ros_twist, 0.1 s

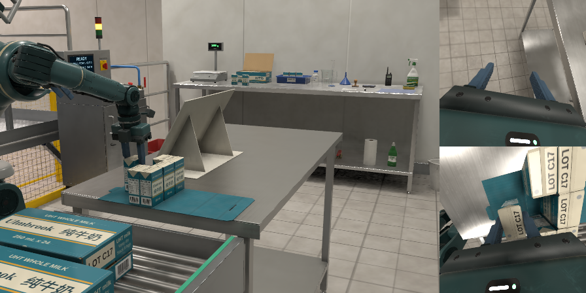R 202 -503 101, 13 3 -99, 17 -99 0, 40. L 488 169 230, 63 -11 -77, -17 -99 0, 78. Base. Camera -802 -1490 471, 81 54 -23, 56 -83 0

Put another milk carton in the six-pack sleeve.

right_twist: {linear: {x: 0.000, y: -0.018, z: 0.001}, angular: {x: 0.00, y: 0.00, z: 0.00}}
right_gripper: {position: 0.035}
left_twist: {linear: {x: 0.000, y: 0.000, z: 0.000}, angular: {x: 0.00, y: 0.00, z: 0.00}}
left_gripper: {position: 0.078}
cmd_vel: {linear: {x: 0.000, y: 0.000}, angular: {z: 0.00}}
